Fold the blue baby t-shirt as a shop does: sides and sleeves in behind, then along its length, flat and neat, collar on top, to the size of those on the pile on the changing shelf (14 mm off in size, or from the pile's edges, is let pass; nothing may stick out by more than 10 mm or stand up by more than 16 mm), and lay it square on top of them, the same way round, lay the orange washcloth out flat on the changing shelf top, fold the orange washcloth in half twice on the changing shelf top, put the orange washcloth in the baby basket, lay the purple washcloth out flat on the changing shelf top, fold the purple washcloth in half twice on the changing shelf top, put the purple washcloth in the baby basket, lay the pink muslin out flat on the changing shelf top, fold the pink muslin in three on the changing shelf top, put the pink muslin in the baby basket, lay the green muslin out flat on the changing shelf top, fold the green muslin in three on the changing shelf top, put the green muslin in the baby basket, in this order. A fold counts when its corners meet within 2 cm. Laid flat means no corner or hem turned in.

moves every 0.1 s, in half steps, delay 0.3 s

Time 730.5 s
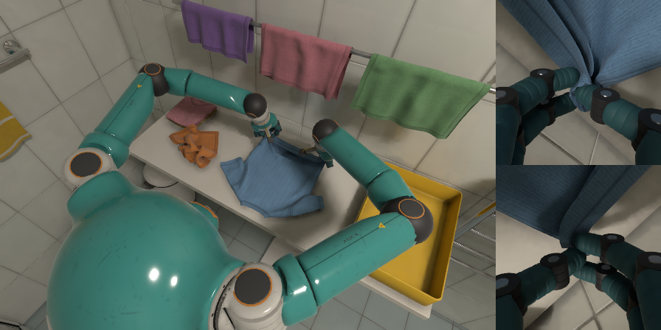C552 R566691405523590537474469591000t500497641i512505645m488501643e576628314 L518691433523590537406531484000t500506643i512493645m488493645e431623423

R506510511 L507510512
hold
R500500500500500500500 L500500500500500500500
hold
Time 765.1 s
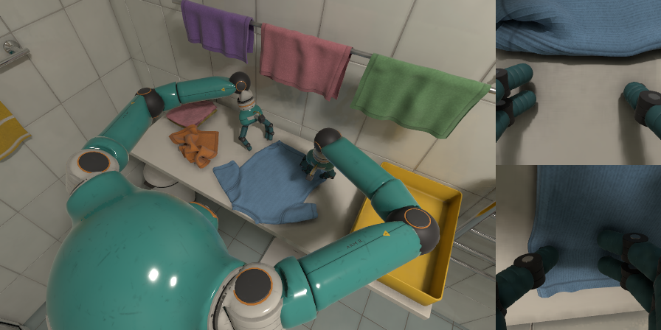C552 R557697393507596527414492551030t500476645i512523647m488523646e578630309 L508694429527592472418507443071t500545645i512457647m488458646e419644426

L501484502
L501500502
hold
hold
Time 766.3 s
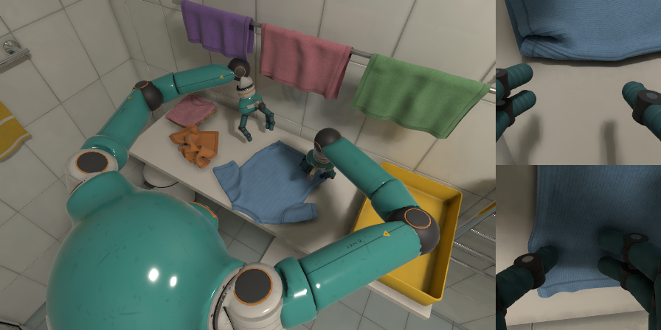C552 R557697393507596527414492551030t500476646i512523647m488523646e578630309 L508684429527592472418507443070t500544646i512457647m488458646e420640426

Lt500498500i500502500m500503501
L508502501504492499500m500502501
L517502502512482496500t500491499i500507499m500507500
L522500503516478495500t500495500i500505500m500505500
Rt500497500 L522502503517476496500t500495500i500505500m500505500
L526504500519476495500t500495500i500505500m500505500
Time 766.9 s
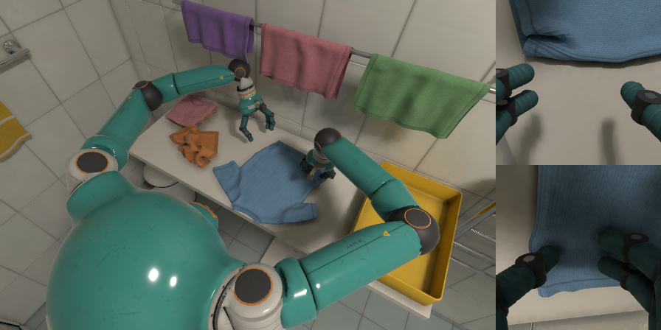C552 R557697393507596527414492551030t500476646i512523647m488523646e578630309 L509684429529592475420509440067t500543646i512458647m488460647e420640426

L526504500518476493500t500495500i500505500m500505500
L527506499516476495500t500495500i500505500m500505500
L528508500516476495500t500495500i500507500m500505500
Rt500498501 L530508499517476496500t500495500i500505500m500505500
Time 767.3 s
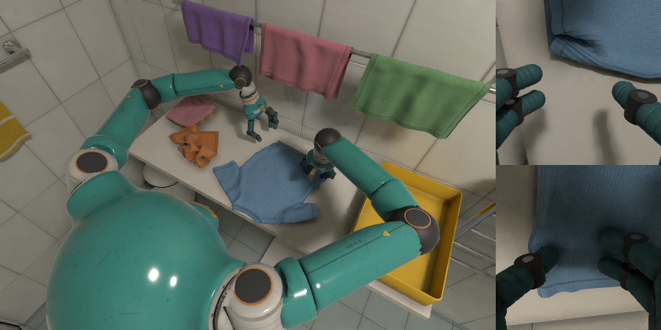C552 R557697393507596527414492551030t500476645i512523647m488523646e578630309 L515684430536593496435522428051t500534646i512466647m488467647e419638426

L529508498517476496500t500495500i500507500m500505500
L530510496518476493500t500495500m500505500
L530512499516478495500t500495500i500505500m500505500
L533522499510484497500t500495500i500505500m500505500
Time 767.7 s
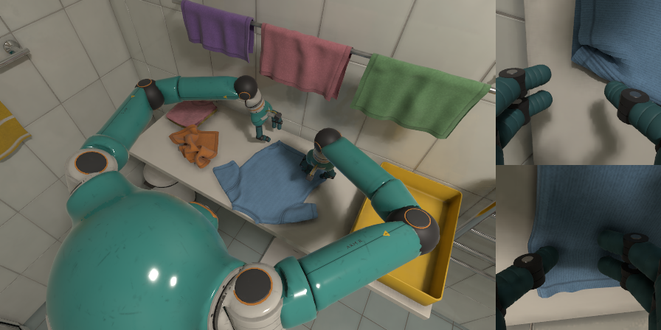C552 R557697393507596527414492551030t500476645i512523647m488523646e578630309 L521686430538591514449534421039t500528646i512472647m488473647e424638426

L533532499t500496499i500503499m500503499
L523534500t500490497i500508498m500508498
Rt500498502 L510526500t500498500i500501500m500501500
L503518500t500494498i500505499m500505499
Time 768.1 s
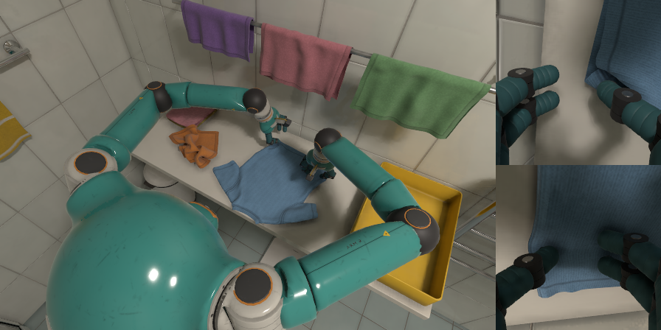C552 R557697393507596527414492551030t500476645i512523647m488523646e578630309 L528690429538589526460541418027t500522645i512478646m488478647e431640424

L500516500t500504501i500499501m500498501
L498512501
L500510503t500504502i500498501m500498501
Rt500497501
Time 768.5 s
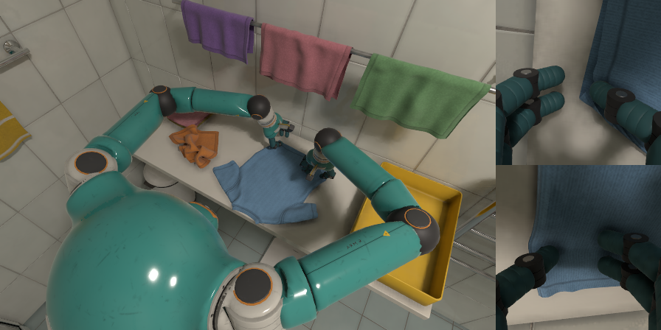C552 R557697393507596527414492551030t500476646i512523647m488523646e578630309 L529695429538589526460541418018t500517644i512482646m488482646e432643423

L498504504
L493502508t500502501
L490502510
Rt500497500 L489504512
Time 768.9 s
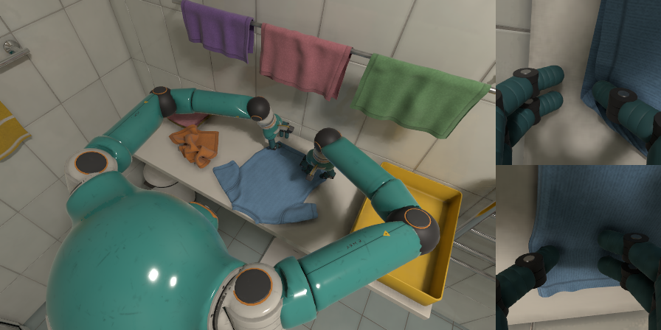C552 R557697393507596527414492551030t500476646i512523647m488523646e578630309 L529695429538589526460541418022t500520645i512481646m488480647e432643423

L487504513
L487502516501500502500t500503501
L485504517
L486504514
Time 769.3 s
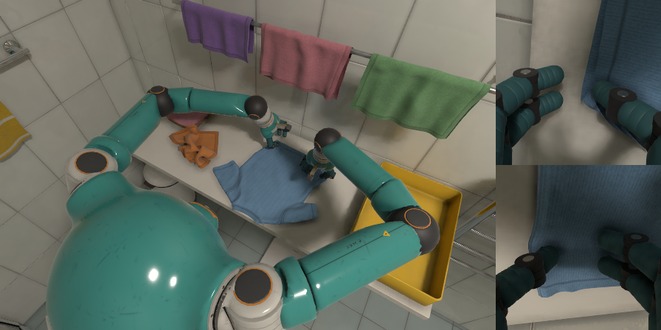C552 R557697393507596527414492551030t500476645i512523647m488523646e578630309 L526695432539589526460541418023t500520645i512481646m488480647e429643424

L486504514500500500500
L487504516t500503500
L487504516
L487504516
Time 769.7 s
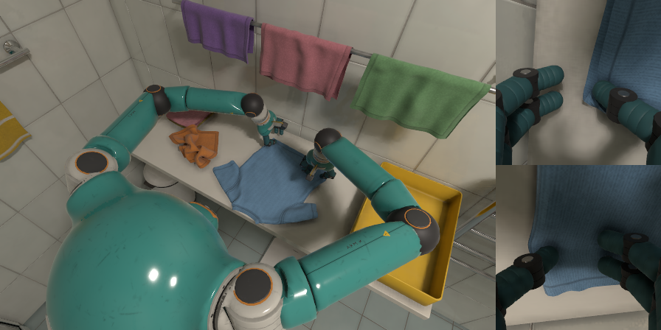C552 R557697393507596527414492551030t500476645i512523647m488523646e578630309 L524695434538589526460542419023t500520646i512481646m488480647e426643425

L487504516
Rt500497502 L488504517t500502501
L488504517
L487504518
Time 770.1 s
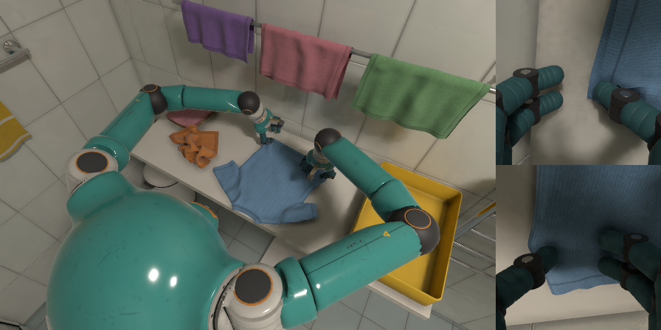C552 R557697393507596527414492551030t500476645i512523647m488523646e578630309 L521695437538589526460542418024t500522645i512481646m488480647e423643425

L488504517
L488504514
Rt500497501 L487504513t500503501i500498500m500498500
L486492508
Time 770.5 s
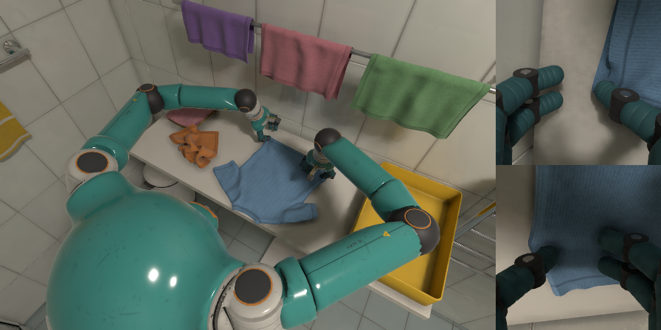C552 R557697393507596527414492551030t500476646i512523647m488523646e578630309 L519695440539588526460542418025t500522645i512481646m488480647e421642426

L484474502t500505501i500497500m500497500
L483448495t500503500
L484434490t500500499
Ri500499500 L488450494
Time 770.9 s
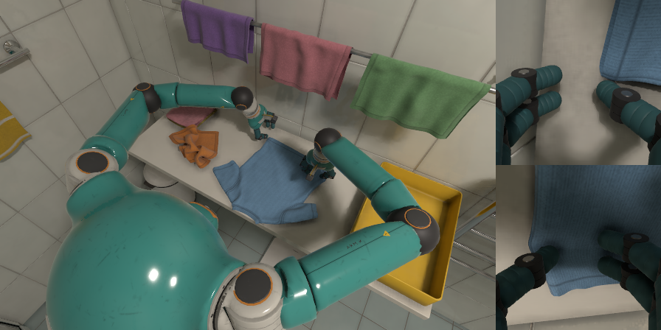C552 R557697393507596527414492551030t500476646i512523647m488523646e578630309 L515693442538589526460542418029t500525646i512479647m488478647e418641426

L496480498
Lt500499500
hold
R500510500t500499501m500499501
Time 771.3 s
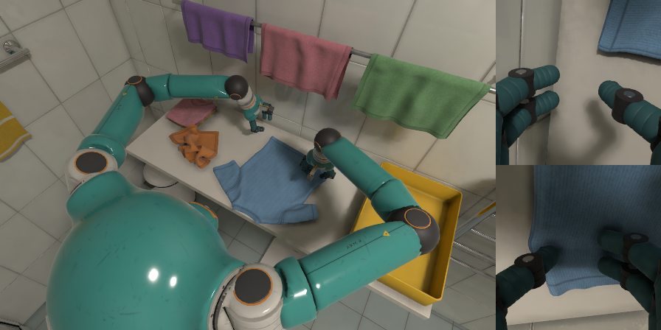C552 R557697393507596527414492551030t500476646i512523647m488523646e578630309 L513683440538589526460542419031t500525645i512477647m488477647e415636427

R499498498497500500500m500499500 L502502499497492500500
R497482500493500498500t500501500i500499500 L502502496493480498500
R496468498493502498500t500504498i500497499m500497499 L503500495492474496500m500501500
R493462498492502496500t500502499i500499500m500499500 L502500493490472497500
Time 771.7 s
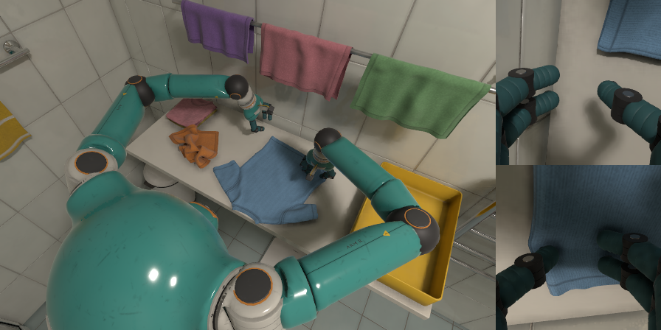C552 R557697393507596527414492551030t500476646i512522647m488523647e578630309 L513683440538589526460541418030t500524645i512477647m488477647e415636427

R492468496492502496500t500501500 L502502493490472497500t500499500i500501500e516494498
R490474497492502496500 L505504493490472497500
R483478495493506498500 L505504493493472498500
R476484496494512502500m500499500 L503504495493472498500
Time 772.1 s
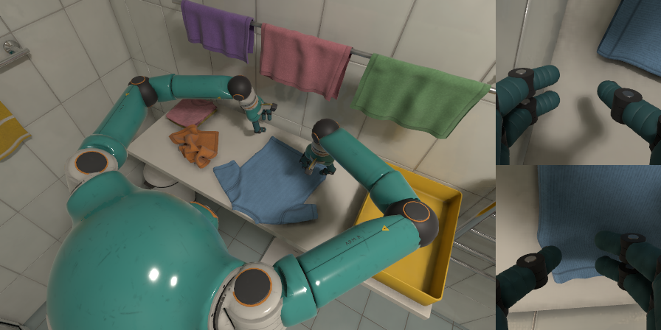C552 R555690393510597520415498552026t500478645i512521646m488521646e576626312 L513683439534590528480536409029t500524645i512477647m488478647e418636427

R465482495497516505500 L503502495495472497500
R453484496498516504500e488486520 L505502496495472497500
R439484497498514504500e483484527 L505502496495472497500
R430486499497514505500e479488532 L506502495493472495500
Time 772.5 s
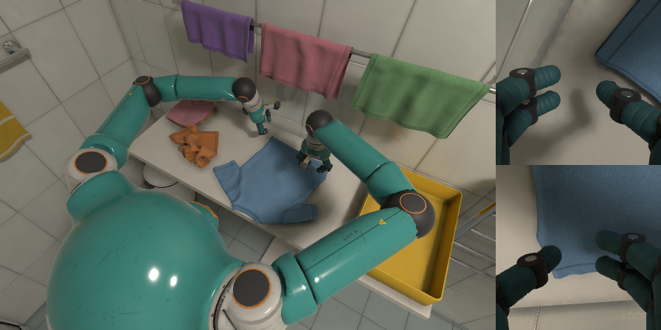C552 R550686392510598516419499559026t500478646i512521647m488521646e575623315 L514684438530591530500531405028t500523645i512478647m488478647e422636426

R426488500497516505500t500501500i500499500 L505502493493472495500
R419490501495516504500 L503506495493472498500t500499500i500501500m500501500
R416490503498514504500 L505504496493472498500
R416492503498514504500 L506504495495472497500
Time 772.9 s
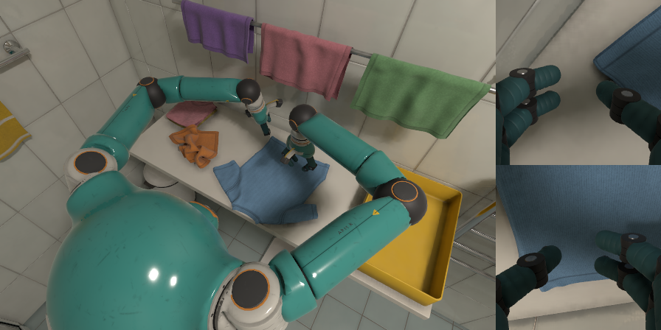C552 R538683392509599513426498567026t500478646i512521647m488520646e572621319 L515684437527591531519527406028t500523645i512478647m488478647e424636425

R417496505497516505500 L505504493495472497500
R419496508497516505500 L506504495495472497500
R422500511497514505500e455492543 L505504496493472495500
R423504513495512504500e451496544 L506506495492472493500
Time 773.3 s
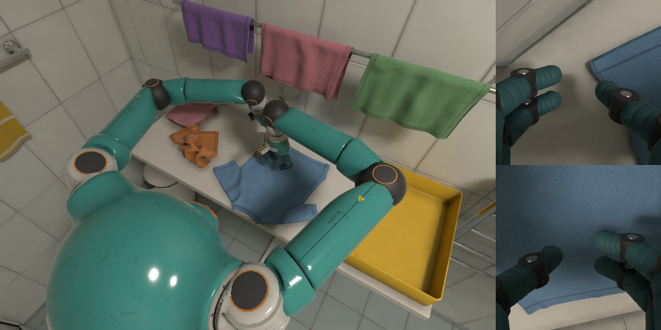C552 R518681392507599510435497576025t500479645i512520646m488520646e563620331 L516685435521592532541521411026t500522645i512479646m488479647e429637424

R422506514494512505500e447502545 L505506493492472493500
R421510517494514505500e444510545 L506506495492474493500t500499500i500501500m500501500
R419514521495512504500e438512544 L508506494493474491500t500497499i500502499m500502499
R415518522495512504500 L508508494493472491500t500499500i500501500m500501500
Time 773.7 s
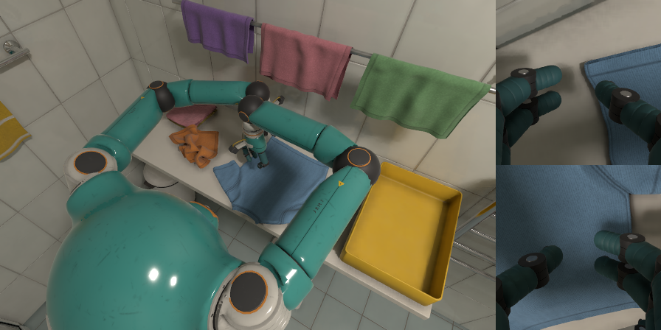C552 R501681395504600506443498582025t500479645i512520646m488520646e552619341 L517686434518593531560515421026t500522645i512479646m488479647e432639423

R413520523494512505500 L508506494494472492500
R415522525494512505500 L508506494494474492500
R442516518498508504500 L506504495495484494500
R477506506501504502500 L502502499499494498500
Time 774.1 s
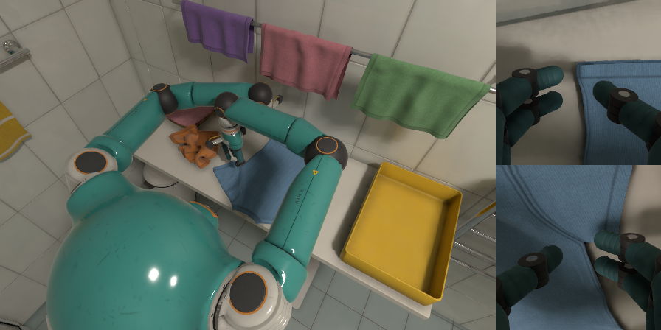C552 R483685400502600501451500587025t500479645i512520646m488520646e538622351 L519687433518594530575507435024t500521645i512480646m488480646e434641422

hold
hold
hold
hold
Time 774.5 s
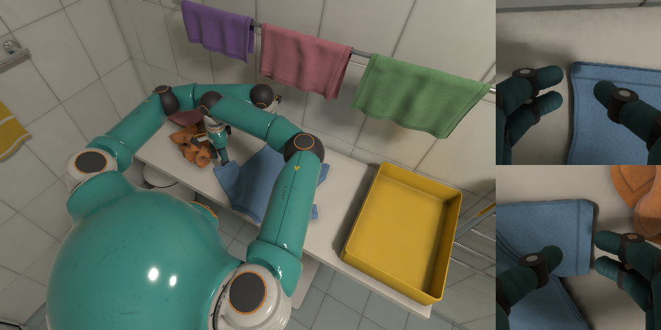C552 R475687402500600500455500589025t500479645i512520646m488520646e531624354 L520688432518594529580503440024t500521645i512480646m488480647e435641422

hold
L497500500
hold
hold
hold
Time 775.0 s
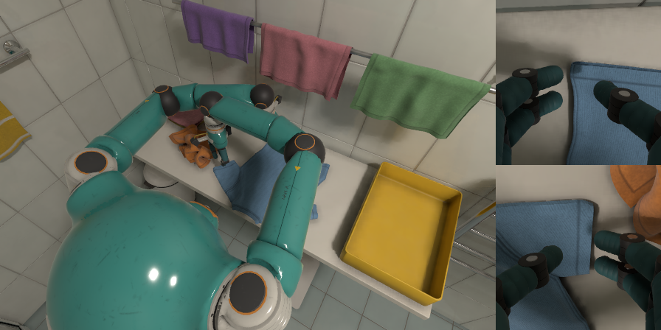C552 R475687402500600500455500589025t500479645i512520646m488520646e531624354 L520688432518594529580504440024t500521645i512480646m488480647e435641422

Le501492502
Le498470504
L502498499e498450504
Le498444501
Le500446500
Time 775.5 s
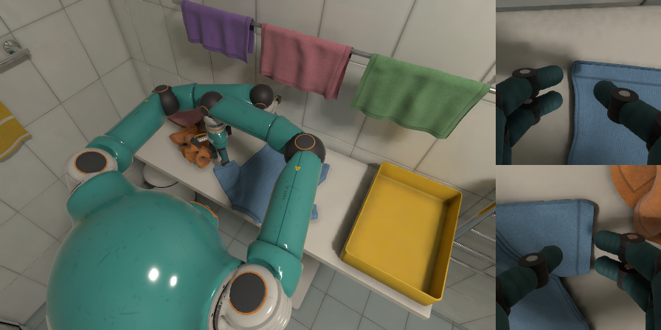C552 R475687402500600500455500589025t500479645i512520646m488520646e531625354 L519688432517594529580504440024t500521645i512480646m488480647e434639423

Le500444497
L500500500497500500500e503446495
Le504446492
Le507448489
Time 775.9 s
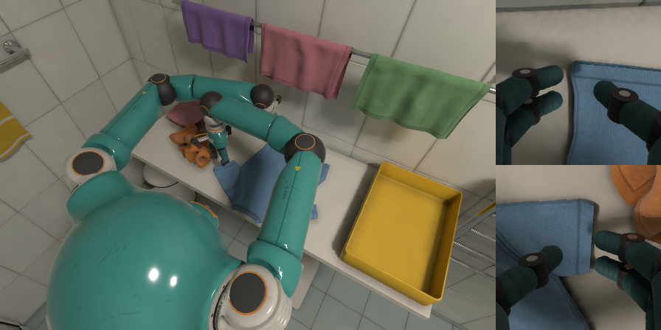C552 R475687402500600500455500589025t500479645i512520646m488520646e531625354 L519688432517594530580504440024t500521645i512480646m488480647e434627423

R501504502 L500504500501498502500e513454487
R503520500500504500500 L503516500504492505500e524476486
R506536501500508500500 L506528498506486508500e539500484
R504538502500510500500 L509528498506484511500e543502481
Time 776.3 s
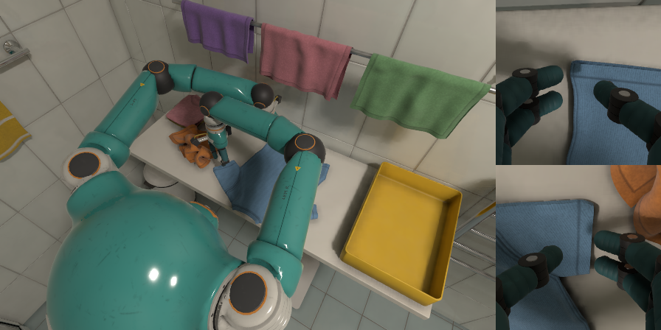C552 R475687402500600500455500589025t500479645i512520646m488520646e531625354 L519688432518594529580503441024t500521645i512480646m488480647e436616420

R503532500500508500500 L506524498506486511500
R500524500500504500500 L502518499505490506500
R500518500500502500500 L500516500
R500514500e497500500 L500514500
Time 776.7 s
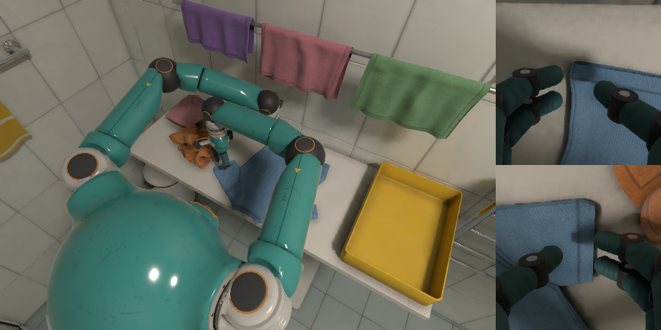C552 R476693403500600500459500591025t500479645i512520646m488520646e532628354 L520693432510594533585510448024t500521645i512480646m488480647e443616418

R500512500 L500512500
R500508500 L500508500
R500508500
L500502500t500501500
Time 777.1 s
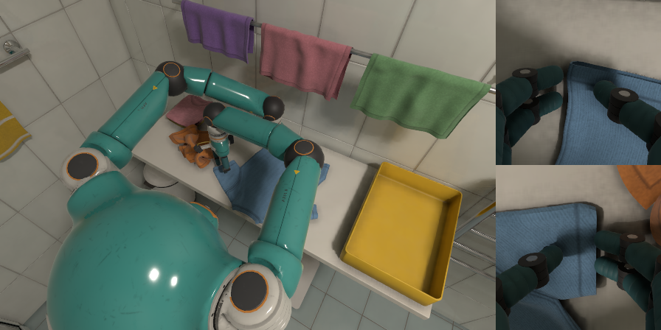C552 R476697402500600500461500592025t500479645i512520646m488520646e531629354 L520696432506593536587513452024t500521645i512480646m488480647e446617416

hold
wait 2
Rt500507498i500495499m500495499 Lt500496499i500504499m500504499
Rt500513495i500490497m500490497 Lt500490497i500508498m500508498
Rt500516494i500487496m500488496 Lt500484494i500512496m500513496
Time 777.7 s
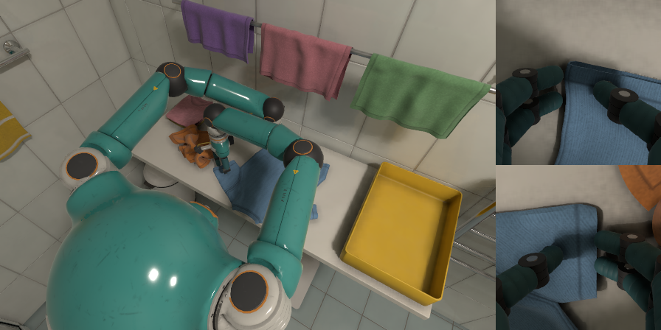C552 R476698402500600500461501592024t500479645i512520646m488520646e531630354 L521697432506593536587513452024t500521645i512480646m488480647e446618416

Rt500510496i500491497 Lt500490496i500508497m500509497
Rt500502500i500497500m500497500 Lt500499501i500502500m500502500
Rt500498502i500500501m500500501 Lt500504503i500498502
Rt500496503i500502502m500502502 Lt500505503i500497502m500496502
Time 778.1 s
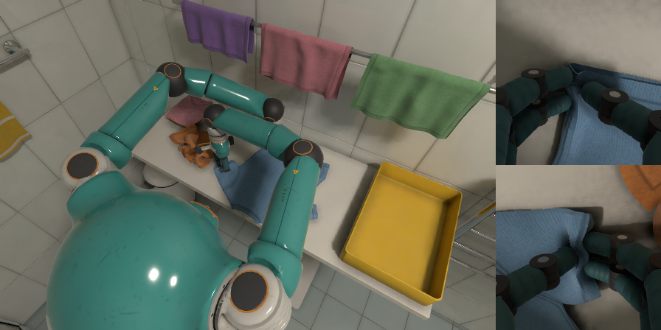C552 R476698403500600500461500592000t500493640i512509643m488510643e531630354 L520697432506593536587513452000t500507640i512490643m488491643e446618416

Rt500492504i500505502m500505502 Lt500506503i500496502m500495502
Rt500492504m500504502 Lt500505503m500496502
Rt500495502i500502501
Rt500502500i500497500m500498500 Lt500495498i500504499m500504499
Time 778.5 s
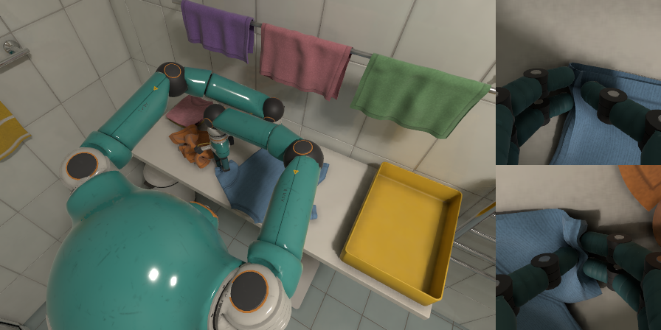C552 R476698403500600500461500592004t500490643i512511645m488511645e531630354 L520697432506593536587513452006t500511643i512488645m488488645e446618416

Rt500507497i500493498m500493498 L500502500t500489495i500509497m500509497
Rt500510496i500491497m500491497 Lt500488495i500510497m500510497
Rt500511495i500491496m500491496 Lt500489496i500509497m500509497
Ri500493497m500493497 Lt500492497i500507498m500507498
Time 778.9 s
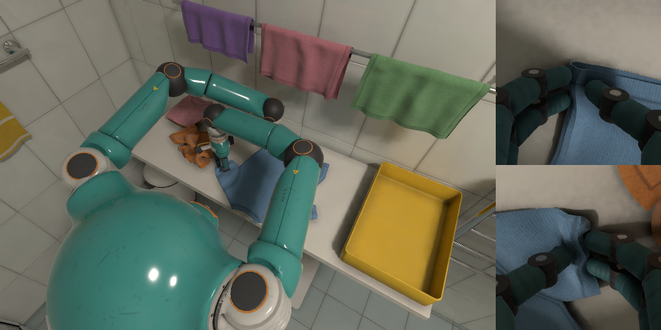C552 R476698403500600500461500592008t500488644i512512646m488513646e531630354 L520697432506593536587513452007t500512644i512488646m488488646e446618416

Rt500510496i500491497m500491497 Lt500491496i500507498m500508497
R500502500t500513494i500489496m500489496
Rt500515493i500488495m500488495 Lt500489495i500507497m500511496
Rt500516492i500486494m500487494 Lt500486492i500509496m500514494
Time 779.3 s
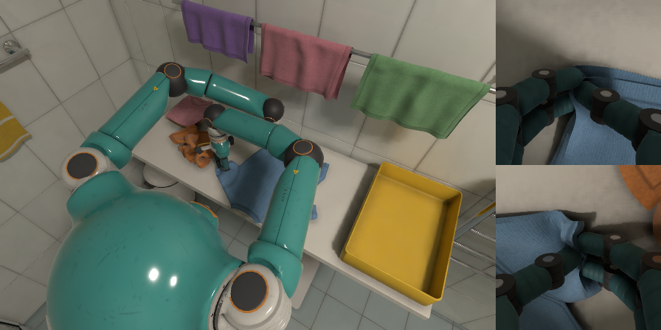C552 R476698403500600500461500592000t500494642i512507644m488508644e531630354 L520697432506593536587513452000t500504642i512497643m488492645e446618416

Rt500516491m500486494 Lt500485491m500515493
Rt500516491 Li500509496m500516493
Rt500517491i500486493 Lt500484492
Rm500486493 Lt500484491i500509495
Ri500485493 Lt500490495i500505498m500511495
Rm500485493 Lt500495498i500501500m500507497
Lt500496499m500507498
Rt500517490 Lt500495498
hold
Lt500491496i500505498m500511496
Lt500489494i500507497m500512495e505484493
Lt500486493i500509496m500514494e510468487
